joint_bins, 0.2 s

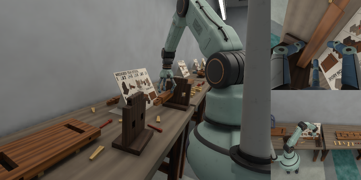R joints 48 36 94 6 46 -53, 340 -403 141, -2 0 -100, 100 1 -2, 71, tips 0 -44 147, 38 22 146, -38 22 147. Torso joints 286. Base. Camera -21 584 399, 51 -83 -25, -85 -53 4

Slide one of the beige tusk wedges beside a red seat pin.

121 116 125 119 139 119 127 128 128 128 128 128 128 128 128 128 128 128 128 128
